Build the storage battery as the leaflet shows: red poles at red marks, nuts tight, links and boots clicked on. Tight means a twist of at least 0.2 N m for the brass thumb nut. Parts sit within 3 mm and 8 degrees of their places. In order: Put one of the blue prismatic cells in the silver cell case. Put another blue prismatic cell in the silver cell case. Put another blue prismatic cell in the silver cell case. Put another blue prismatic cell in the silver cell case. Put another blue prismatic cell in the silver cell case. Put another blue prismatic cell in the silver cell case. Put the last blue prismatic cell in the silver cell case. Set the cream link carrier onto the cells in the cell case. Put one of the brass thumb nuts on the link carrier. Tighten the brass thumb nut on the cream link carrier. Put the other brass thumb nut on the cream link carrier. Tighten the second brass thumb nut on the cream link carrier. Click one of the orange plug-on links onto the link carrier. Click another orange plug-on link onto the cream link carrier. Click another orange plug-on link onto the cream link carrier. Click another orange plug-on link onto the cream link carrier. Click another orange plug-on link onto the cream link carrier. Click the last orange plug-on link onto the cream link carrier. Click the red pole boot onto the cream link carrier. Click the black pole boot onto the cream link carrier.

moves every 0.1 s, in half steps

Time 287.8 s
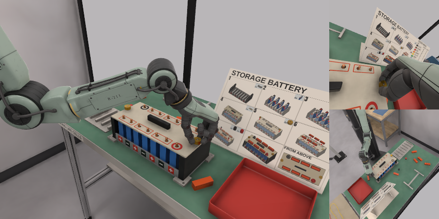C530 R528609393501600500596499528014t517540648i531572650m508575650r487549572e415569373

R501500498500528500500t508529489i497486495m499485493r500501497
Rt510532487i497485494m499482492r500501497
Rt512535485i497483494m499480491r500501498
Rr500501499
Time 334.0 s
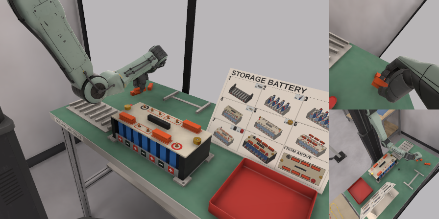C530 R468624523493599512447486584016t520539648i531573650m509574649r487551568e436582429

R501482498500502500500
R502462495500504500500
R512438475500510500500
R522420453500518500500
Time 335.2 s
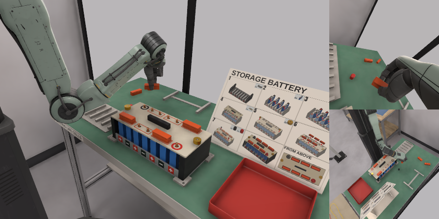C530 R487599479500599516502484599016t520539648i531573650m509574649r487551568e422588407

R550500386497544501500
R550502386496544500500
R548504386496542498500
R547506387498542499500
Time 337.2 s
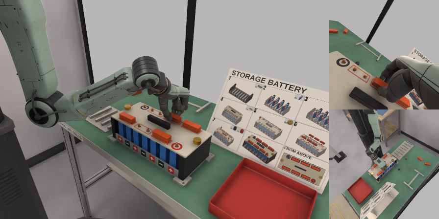C530 R510608427509599511564485575015t520538648i531573650m509573649r487551568e410588403

R500514500t505536485m499484494r500501500
R501518503
R501518503499500502500
Rt504535485m498483492
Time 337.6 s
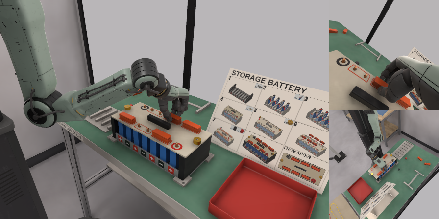C530 R510608427510599512565485575015t520539648i531573650m509574650r487552568e409588403

hold
hold
R501512503t500513496i498491497m499491497
R501506503t501500500i500499500m501500500
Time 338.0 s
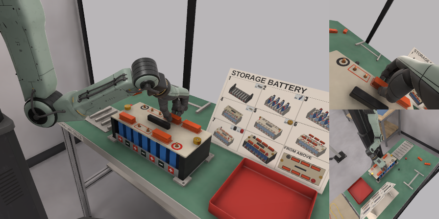C530 R510608427509599511565485575016t520538648i530574650m508574650r487552568e409588403

R501504503t500501500m501499500
R502500501t500501501i500499500m499500500r500497512
R500496500i500499500m499499500r500497511
R500492500
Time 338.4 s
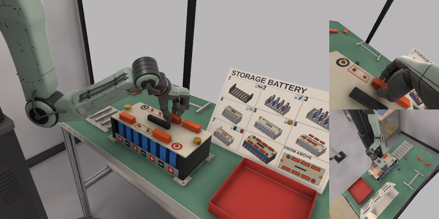C530 R510608427509599511565486575020t520536649i531574650m508575650r487548577e410588403

R500490500r500500501
R500488500t500503499
R500490500
hold
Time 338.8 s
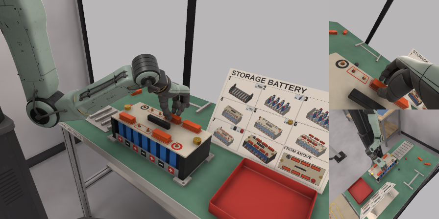C530 R510606427509599512565485575019t520536649i531574650m508574650r487548578e411588403

hold
hold
R499496502t500501500
R500490500t500501500i500501500m500501500
R500482500t500499500
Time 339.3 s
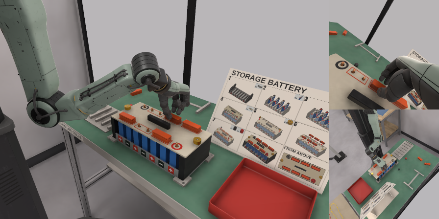C530 R510604427509599512565485575019t520536649i531574650m508574650r487548578e411588403

R500474500i500502500
R500470500t500496500i500505500m500504500r500500501
R500474500t500496500i500506500m500506500
R500484500t500498500i500504500r500500501
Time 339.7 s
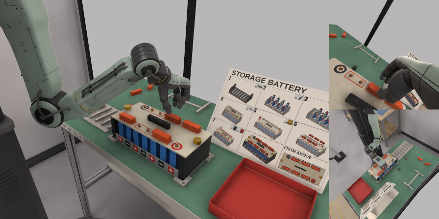C530 R510598427509599512565485575028t519532649i531580650m508579650r487548579e414588402

Rm500502500r500500501
hold
hold
R495500515500496500500
R486500535499488502500
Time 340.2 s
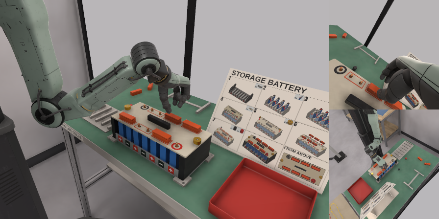C530 R509598429509599512564485576029t519532649i531580650m508580650r487548579e414588402

R474500561497478501500
R465500585497470501500m500501500
R459500600497464501500t500499500i500501500
R455498607497460501500
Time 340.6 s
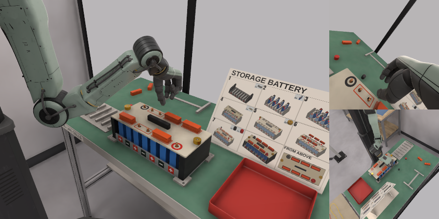C530 R502598446506599510546488588030t519532649i531580650m508581650r487548580e416588403

R455498609498460504500
R455498609498460504500
R455500609499460502500
R455500609499460502500
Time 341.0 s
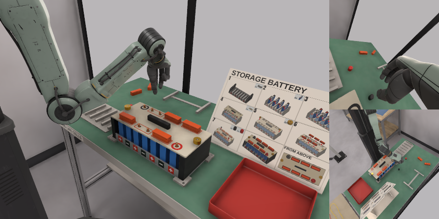C530 R493598468502600508521492597031t519531649i531581650m508581650r487548580e423588407

R456500610499460502500t500499500i500501500m500501500
R459500609498460499500
R457500608498458499500m500501500
R456502610499458502500
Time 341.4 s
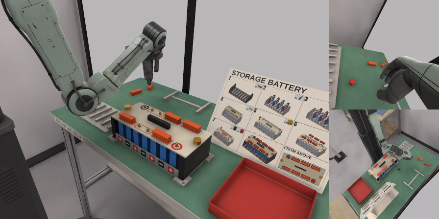C530 R482598495500600505486495599032t519530649i531582650m508582650r487548580e432585418

R456506612500460500500t500499500i500501500m500501500
R456514610498462499500
R457524608498462499500t500499500
R459532604500464500500
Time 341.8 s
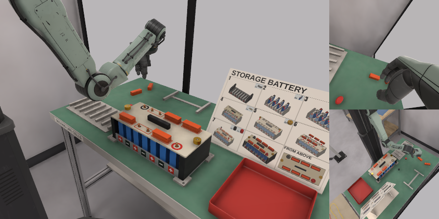C530 R472602519499600501456498590034t519530649i531583650m508583650r487548580e439580434

R462548593501466498500t500499500i500501500
R467564582501470498500
R475580563501478498500
R483586543503486499500
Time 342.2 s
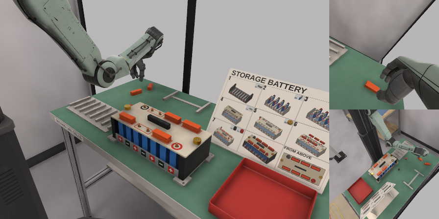C530 R464616537499600499437500578035t519529649i531584650m508583650r487548580e441574446

R491570520503492499500
R499546506
R502524501
hold
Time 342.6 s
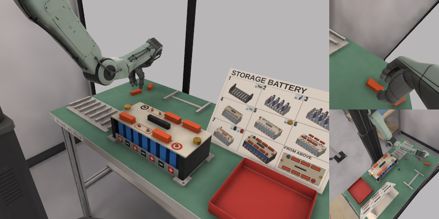C530 R463627540500600500434500575035t519529649i531584650m508583650r487548580e441573448

hold
R494514493502502501500
R490528489502504501500t500501500i500498500m500499500
R490534489
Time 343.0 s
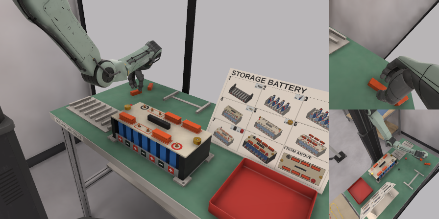C530 R462630539499600501436499576035t519529649i531583650m508583650r487548580e440575446

R493532492500502500500t500503500i500497500m500498500
R497522497t500506500i500495500m500495500
R500508500t500509500i500492500m500492500
R500502500t500510500m500490500
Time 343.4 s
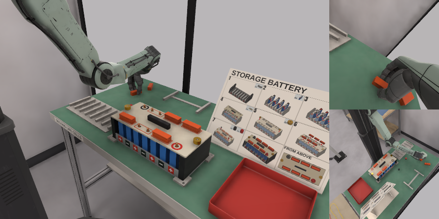C530 R461635538499600501436499577023t519535649i531577650m508577650r487548580e439575444

Rt500505500i500493500m500494500
Rt501506498i499495498m500497498
Rt502521492i498489496m499490495r500500497
R500500500t504535485i497484493m499485492r500500496
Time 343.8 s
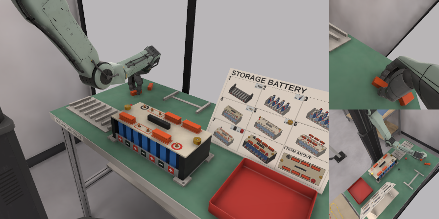C530 R461635538499600501436499577017t519538649i531574650m508574650r487548579e439575444

R500494500t505538483i497482493m499483491
R500486500i497480493m499482492r500500497
R501478498t505537484m498481492r500500497
R500470500m498481491r500500497
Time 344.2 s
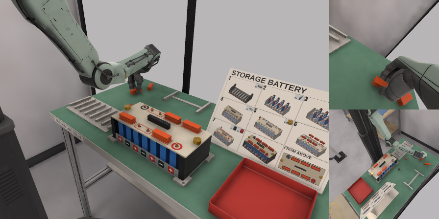C530 R461633538499600501436499577015t519540648i532574650m509574650r487549575e439576444

R500464500r500501497
R500466500r500501497
R500472500
R500484500r500501497
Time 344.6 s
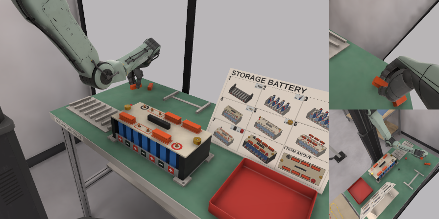C530 R461625538499600501436499577015t519539648i532573650m508574650r487550570e439575444

hold
hold
R501484498r499502499
R502464495500502500500
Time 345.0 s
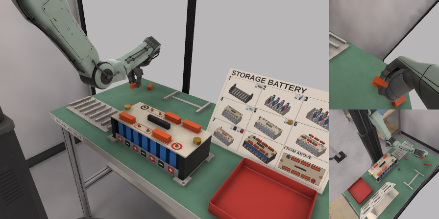C530 R461623537499600501436499577015t519539648i532573650m508574650r486551568e439575445

R509438476500510500500
R515422452500520500500
R522428429500528500500
R527442411497534501500
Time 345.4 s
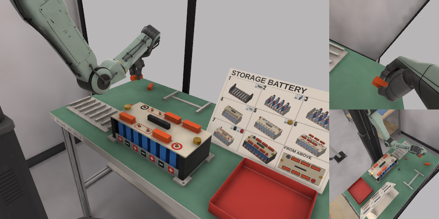C530 R465608528500600502448499585015t519539648i532573650m508574650r486552568e437579437

R533458399497540501500
R537472390497546501500
R538484383497548501500
R538490383497548501500
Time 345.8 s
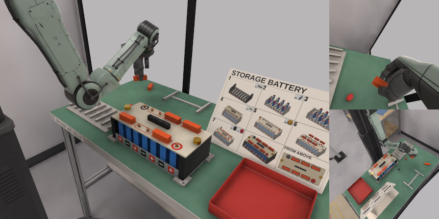C530 R473601504500600502479498598015t519539648i532573650m508574650r486552568e430585421

R537496385498548499500
R537498385498548499500
R539502386497548501500
R541504387497548501500
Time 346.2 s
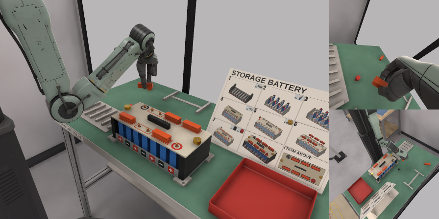C530 R481600478500600502516498599015t519539648i532573650m508574650r486552568e419588407

R540506384496548500500
R539508381496548498500
R538510388498546499500
R534512397496542500500
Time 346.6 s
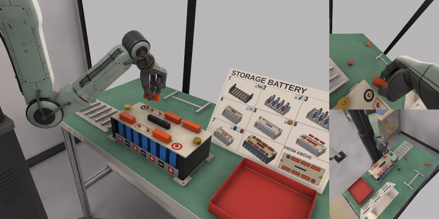C530 R489601456500600502546498589015t519539648i532573650m508574650r486552568e408588401

R525514421496532500500
R517516453496520498500
R508512477496510498500
R503506493
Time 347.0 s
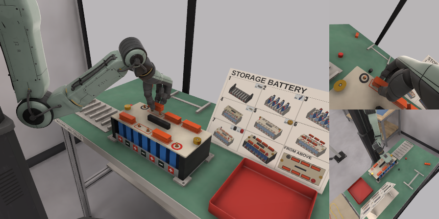C530 R494604441500600501564499577015t519539648i532573650m508574650r486552568e403588401

hold
Rt506536484i496480492
hold
R500500500502502501500
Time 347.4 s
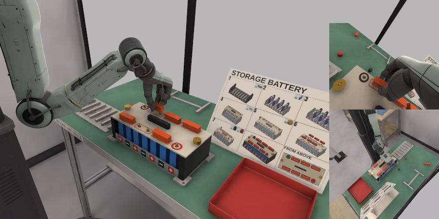C530 R494604440500600500564499577015t519539648i532573650m508574650r486552568e403588401

R500502500502506501500
R499508502502504501500
R499510502
R502512501
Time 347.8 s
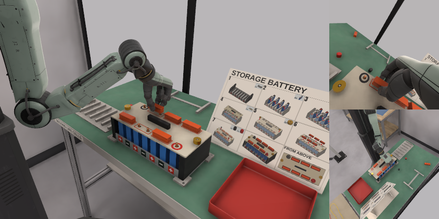C530 R494606441500600502566499575015t519539648i532573650m508574650r486552568e402588401

R503514499
R500516500
R500516500
R500514500
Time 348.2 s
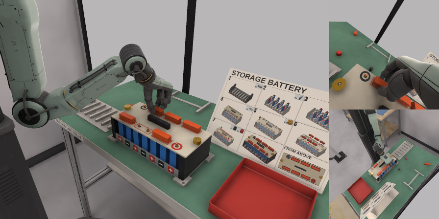C530 R494609441500600502566499575015t520539648i532573650m508574650r486552568e401588401

R500516500
R500516500
Rt505537484m499482492
hold
hold
